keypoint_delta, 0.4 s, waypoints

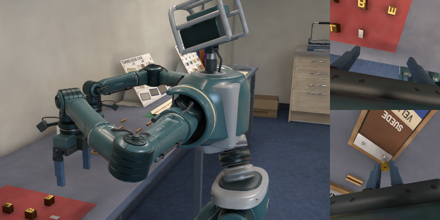R -277 509 1412, 0 100 0, 46 0 -89, 20. L -251 442 959, 0 100 0, 38 0 93, 109. Base. Camera 557, 0 26 97, 100 0 0

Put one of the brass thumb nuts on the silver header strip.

R509504504506499490496499508 L500500500 B500500500
